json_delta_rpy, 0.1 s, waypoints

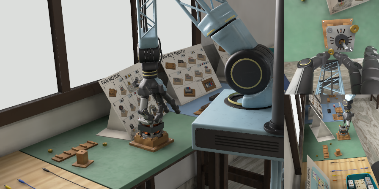R 495 -225 934, -3 1 -100, -38 -93 0, 9, tips 0 -16 175, 30 110 169, 0 16 179, -30 115 164. Base. Camera -184 1257 1524, 42 -86 -29, -90 -42 -6

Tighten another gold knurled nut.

{"arm": {"position": {"x": 10.8, "y": -3.4, "z": 0.5}, "rotation": {"roll": -0.3, "pitch": -1.5, "yaw": 0.4}, "grip": 0.00, "thumb": {"thumb_x": 0.0, "thumb_y": 6.8, "thumb_z": -2.6}, "index": {"index_x": 0.0, "index_y": -0.2, "index_z": 0.0}, "middle": {"middle_x": 0.0, "middle_y": -16.4, "middle_z": -6.8}, "ring": {"ring_x": 0.0, "ring_y": -5.4, "ring_z": 4.2}}, "base": {"forward": 0.1, "left": -0.1, "turn_left": 0.0}}
